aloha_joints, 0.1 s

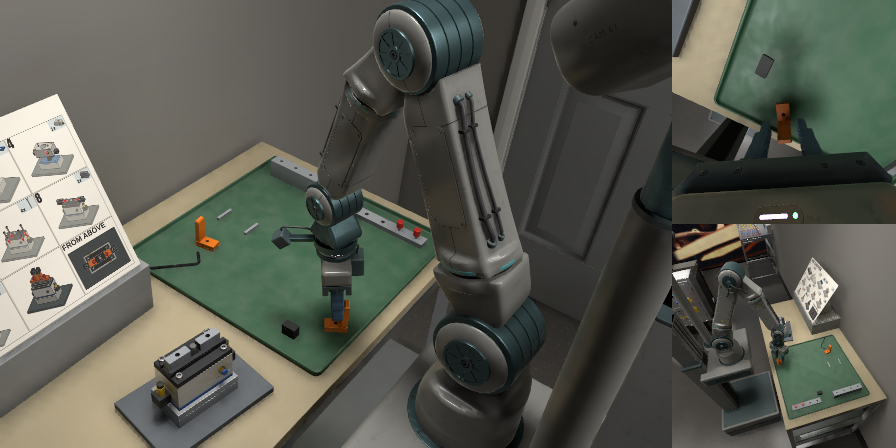R joints 3 20 -12 141 -1 23 -51, 346 -94 61, -8 -6 -99, 59 -81 0, 36. Torso joints 506. Base. Camera -101 662 922, 41 -67 -62, -81 -58 8
[0.058, 0.352, -0.218, 2.463, -0.017, 0.399, -0.884, 0.33, 0.506, 0.000, 0.000, 0.000]

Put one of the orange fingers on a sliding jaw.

[0.074, 0.401, -0.204, 2.468, -0.006, 0.343, -0.893, 0.33, 0.506, 0.000, 0.000, 0.000]
